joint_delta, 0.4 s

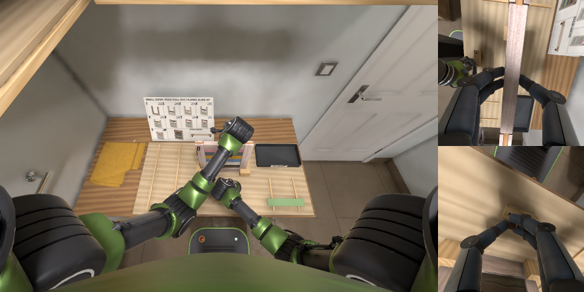R joints -43 -9 87 -34 -88 -72, 334 -56 84, -4 7 -100, -49 87 8, 2, tips 0 -12 144, 12 5 145, -12 9 147. L joints -39 15 99 -32 -86 -151, 512 -25 328, 0 20 -98, 100 -1 0, 17, tips 0 18 144, 12 -16 146, -12 -16 146. Torso joints 834. Base. Head 0 60. Camera 99 -1 1042, 49 0 -87, 0 -100 0

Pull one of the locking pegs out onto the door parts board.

R502503489499508504498t500519491i500487494m500479489 L500500500500500500485t500489496i500509497m500509497 B500500500 E500500
